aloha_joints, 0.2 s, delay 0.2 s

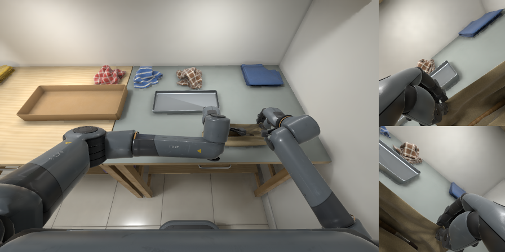R joints -10 35 -11 121 12 -57 27, 525 -307 73, 19 0 -98, 98 0 19, 0, tips 18 45 121, 24 58 125, 6 54 123, -14 43 56. L joints 53 21 -82 98 5 -83 95, 532 -97 73, 19 0 -98, -98 0 -19, 0, tips 18 -45 121, 25 -59 124, 6 -54 122, -14 -43 56. Torso joints 663. Base. Head 0 54. Camera 123 0 628, 58 0 -81, 0 -100 0
[0.917, 0.359, -1.430, 1.704, 0.093, -1.455, 1.659, 0.00, 0.018, -0.045, 0.121, 0.025, -0.059, 0.124, 0.006, -0.054, 0.122, -0.014, -0.043, 0.056, -0.174, 0.616, -0.190, 2.109, 0.213, -0.988, 0.478, 0.00, 0.018, 0.045, 0.121, 0.024, 0.058, 0.125, 0.006, 0.054, 0.123, -0.014, 0.043, 0.056, 0.663, 0.000, 0.000, 0.000, 0.000, 0.949]

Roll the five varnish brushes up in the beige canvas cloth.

[0.902, 0.367, -1.480, 1.749, 0.017, -1.493, 1.715, 0.00, 0.022, -0.072, 0.106, 0.023, -0.040, 0.116, 0.006, -0.042, 0.116, -0.013, -0.043, 0.056, -0.269, 0.592, -0.180, 2.160, 0.148, -0.908, 0.481, 0.00, 0.022, 0.073, 0.106, 0.022, 0.039, 0.116, 0.006, 0.040, 0.116, -0.013, 0.043, 0.056, 0.664, 0.000, 0.000, 0.000, 0.000, 0.950]
